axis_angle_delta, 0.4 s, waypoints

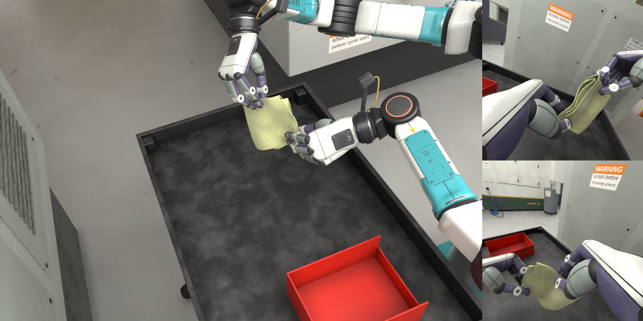R 602 -232 1081, -23 43 -87, 87 50 2, 3, tips 15 38 122, 22 54 121, 4 58 122, -13 53 120, -27 52 107. L 555 -175 1011, 42 -77 -48, -89 -45 -5, 2, tips 15 -35 123, 21 -53 121, 4 -52 125, -13 -47 120, -27 -50 106. Camera 853 438 1698, -19 -64 -74, -93 36 -8

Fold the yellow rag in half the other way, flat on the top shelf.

right position: 0.6 -0.7 -1.6; rotation: -0.23 -0.97 -0.11 6.3; gripper: 0.0; thumb: 0.1 1.2 -0.5; index: -0.1 -0.9 -0.3; middle: 0.0 0.0 0.0; ring: 0.1 -0.1 0.0; little: 0.0 0.0 0.0
left position: 2.1 0.1 -1.1; rotation: 0.55 -0.40 -0.74 15.3; gripper: 0.0; thumb: 0.2 -2.1 -0.8; index: 0.0 0.7 -0.2; middle: 0.0 0.8 -0.4; ring: 0.0 0.0 0.0; little: 0.0 0.0 0.0
